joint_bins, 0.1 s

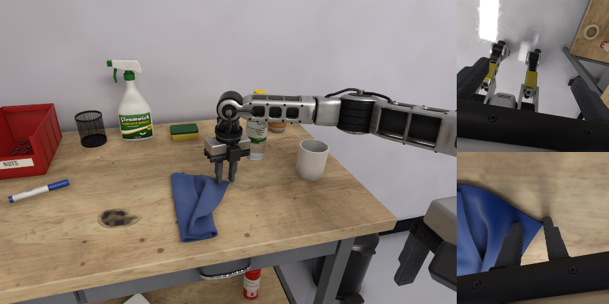R joints 58 71 -53 54 -100 87 -122, 426 -612 919, 5 1 -100, -98 -21 -5, 27. L joints 106 3 -81 95 -73 98 -86, 335 -65 1111, 0 0 -100, 0 -100 0, 110. Torso joints 433. Camera 596 43 1407, -22 -83 -51, -97 25 2

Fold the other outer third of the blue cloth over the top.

129 126 128 126 127 128 128 42 128 128 128 128 128 128 128 255 128
